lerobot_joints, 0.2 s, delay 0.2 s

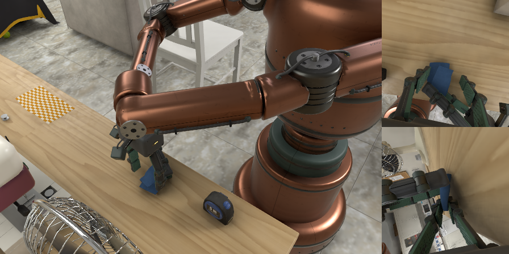R joints 17 65 -18 114 121 -35 29, 597 -206 779, 41 86 -29, -13 -26 -96, 15. L joints 104 -7 -76 19 -88 86 -138, 638 -230 791, 0 -1 -100, -7 -100 1, 79. Torso joints 258. Camera 971 173 1466, -56 -43 -71, -61 80 -1
{"right_j1.pos": 17.1, "right_j2.pos": 65.2, "right_j3.pos": -18.0, "right_j4.pos": 114.3, "right_j5.pos": 120.6, "right_j6.pos": -34.6, "right_j7.pos": 28.7, "right_grip.pos": 11, "left_j1.pos": 104.0, "left_j2.pos": -6.6, "left_j3.pos": -76.0, "left_j4.pos": 19.1, "left_j5.pos": -87.6, "left_j6.pos": 85.9, "left_j7.pos": -138.2, "left_grip.pos": 57, "t1.pos": 257.6}

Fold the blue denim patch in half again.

{"right_j1.pos": 17.1, "right_j2.pos": 65.2, "right_j3.pos": -18.1, "right_j4.pos": 114.4, "right_j5.pos": 120.5, "right_j6.pos": -34.5, "right_j7.pos": 28.7, "right_grip.pos": 11, "left_j1.pos": 102.9, "left_j2.pos": -8.1, "left_j3.pos": -76.8, "left_j4.pos": 17.3, "left_j5.pos": -88.2, "left_j6.pos": 84.6, "left_j7.pos": -138.8, "left_grip.pos": 54, "t1.pos": 257.6}
